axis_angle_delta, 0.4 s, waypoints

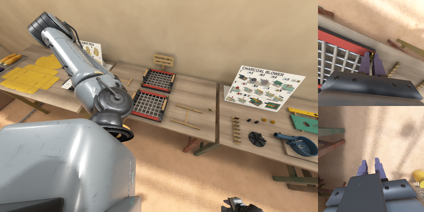R 555 -130 771, 0 0 -100, 0 -100 0, 24. L -44 512 879, 0 0 -100, -99 15 0, 13. Base. Head 85 58. Camera 166 69 1607, 5 53 -85, 100 -9 0

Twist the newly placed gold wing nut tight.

right position: -0.1 0.0 0.0; rotation: -0.34 0.92 -0.19 0.1
left position: 0.0 0.0 0.1; rotation: 0.00 0.00 -1.00 51.1; gripper: 0.0
base: 0.0 0.0 0.0
